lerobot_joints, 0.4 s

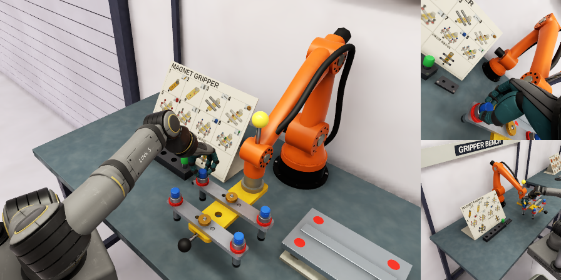R joints -88 -59 -69 123 -78 61 45, 456 -44 190, 0 0 -100, 100 -3 0, 18, tips 13 24 105, 17 55 105, 3 55 105. Torso joints 556. Base. Camera 105 -602 782, 45 67 -60, 83 -55 1
{"j1.pos": -88.0, "j2.pos": -58.6, "j3.pos": -68.6, "j4.pos": 123.2, "j5.pos": -78.3, "j6.pos": 60.5, "j7.pos": 45.4, "grip.pos": 23, "thumb_x.pos": 12.5, "thumb_y.pos": 24.2, "thumb_z.pos": 105.1, "index_x.pos": 17.3, "index_y.pos": 55.3, "index_z.pos": 105.3, "middle_x.pos": 3.3, "middle_y.pos": 55.1, "middle_z.pos": 105.5, "t1.pos": 556.0, "forward.pos": 0.0, "left.pos": 0.0, "turn_left.pos": 0.0}

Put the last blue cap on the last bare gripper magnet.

{"j1.pos": -87.9, "j2.pos": -58.7, "j3.pos": -68.7, "j4.pos": 123.1, "j5.pos": -78.4, "j6.pos": 60.5, "j7.pos": 45.4, "grip.pos": 3, "thumb_x.pos": 13.5, "thumb_y.pos": 30.1, "thumb_z.pos": 103.5, "index_x.pos": 17.4, "index_y.pos": 52.1, "index_z.pos": 104.5, "middle_x.pos": 3.3, "middle_y.pos": 52.2, "middle_z.pos": 104.9, "t1.pos": 556.0, "forward.pos": 0.2, "left.pos": -0.2, "turn_left.pos": 0.0}
